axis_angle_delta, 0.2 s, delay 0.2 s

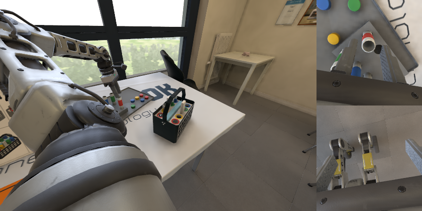R 351 -198 1047, 0 0 -100, 0 -100 0, 110. L 173 648 891, 15 -8 -98, -48 -88 0, 38. Base. Head 58 36. Camera 86 74 1191, 43 69 -59, 85 -53 0

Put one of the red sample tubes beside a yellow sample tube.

right position: 0.0 0.0 0.0
left position: -0.2 0.1 -2.3; rotation: 0.25 0.97 -0.07 0.2
head: -0.1 0.0
